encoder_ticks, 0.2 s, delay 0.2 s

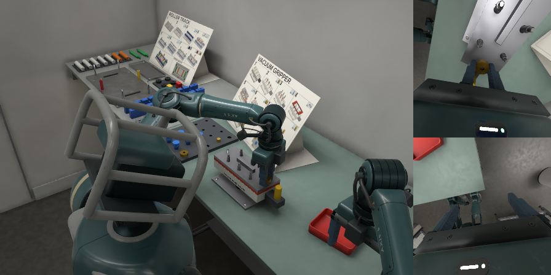R joints 125 58 -88 104 -63 115 -128, 376 -282 199, 0 0 -100, 0 -100 0, 110. L joints 116 25 -104 85 -66 90 -17, 491 99 97, 0 0 -100, 96 28 0, 27. Torso joints 255. Base. Camera -160 -534 821, 48 69 -54, 82 -57 -1
3467,2713,1045,3233,1333,3357,593,110,3373,2329,867,3010,1294,3076,1858,27,255,0,0,2048

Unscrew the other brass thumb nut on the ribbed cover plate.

3467,2713,1045,3234,1333,3356,594,110,3422,2317,793,3010,1347,3033,2461,17,256,0,0,2048
